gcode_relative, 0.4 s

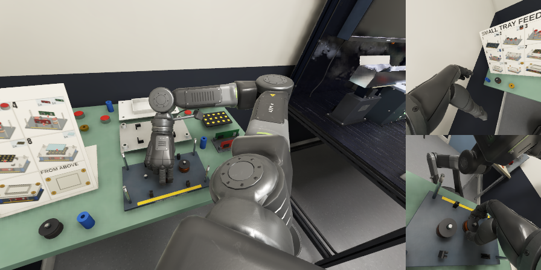R 260 -334 36, 2 4 -100, -48 88 3, 28, tips 15 24 124, 24 67 126, 5 67 125, -10 43 55, -22 42 51. L 500 125 314, 0 0 -100, -100 0 0, 96, tips 15 12 123, 21 -106 124, 4 -106 125, -13 -107 122, -28 -104 102. Base. Head -67 40. Camera 84 -80 488, 22 -71 -67, -91 -39 11

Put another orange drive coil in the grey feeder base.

T1 G91 G1 X-0.3 Y-0.2 Z9.7 A0.0 B0.0 C0.0 S37.6
T1 M100 (thumb) -1.9 -22.9 4.2
T1 M100 (index) 1.5 16.2 2.3
T1 M100 (middle) 0.0 14.7 2.6
T1 M100 (ring) 0.0 -1.1 2.1
T1 M100 (little) -0.2 -0.5 1.5
